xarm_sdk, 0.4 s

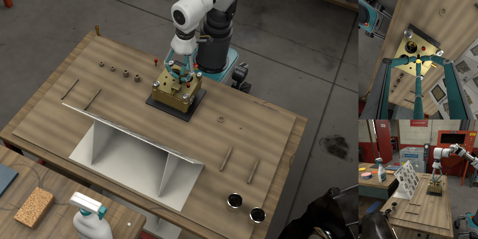R 614 124 151, 0 0 -100, 100 9 0, 10, tips 0 -11 199, 11 6 199, -8 6 199. Base. Camera 1451 535 1250, -51 -24 -83, -51 86 7
arm.set_servo_cartesian([614.4, 124.4, 151.1, 179.9, 0.1, 95.3])
arm.set_gripper_position(49)
arm.move_thumb(0.0, -11.4, 199.0)
arm.move_index(11.0, 6.3, 198.9)
arm.move_middle(-8.5, 5.6, 199.1)
base.move(0.0, 0.0, 0.0)

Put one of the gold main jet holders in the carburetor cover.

arm.set_servo_cartesian([614.3, 124.0, 149.1, 179.9, 0.2, 95.3])
arm.set_gripper_position(0)
arm.move_thumb(0.0, -3.6, 196.1)
arm.move_index(0.9, 0.0, 194.8)
arm.move_middle(2.1, 0.3, 195.1)
